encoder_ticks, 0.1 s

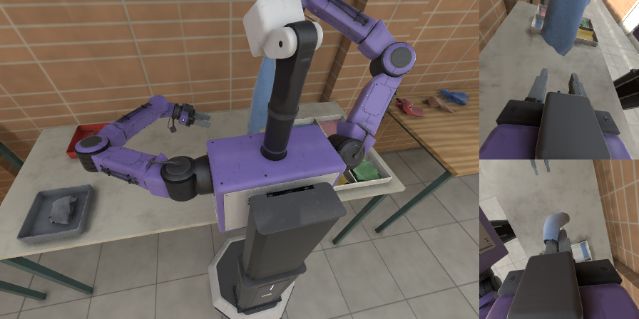R joints 148 38 69 87 -5 -110 6, 461 -124 1303, 13 31 -94, 98 -21 6, 6. L joints 87 63 84 99 -7 -70 -63, 484 130 1016, -12 -90 -41, -99 11 6, 44. Torso joints 755. Base. Camera -306 190 1667, 63 -17 -76, -23 -97 3
3730,2484,2828,3041,1996,800,2113,6,3033,2766,2999,3180,1973,1246,1327,44,755,0,0,2048

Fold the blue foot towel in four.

3730,2484,2828,3041,1997,799,2113,7,3003,2739,3013,3135,2020,1189,1251,44,755,0,0,2048
